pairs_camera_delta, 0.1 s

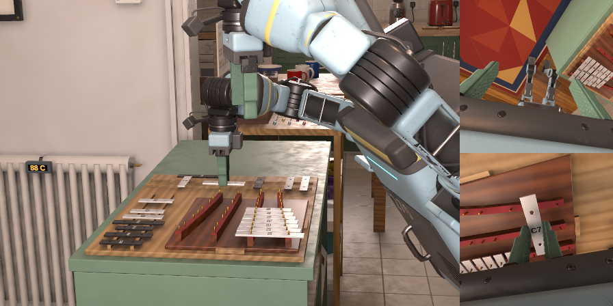R -14 62 1809, 2 97 26, 16 -26 95, 19. L 23 -80 1259, 3 97 25, -15 -24 96, 110. Base. Camera 600, -3 -97 -25

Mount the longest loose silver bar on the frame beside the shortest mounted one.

R: position x=+48 y=+7 z=-31 rotation rx=-0.3 ry=+0.1 rz=-0.4 grip=-19 | base forward=+0 left=+0 turn_left=+0.0
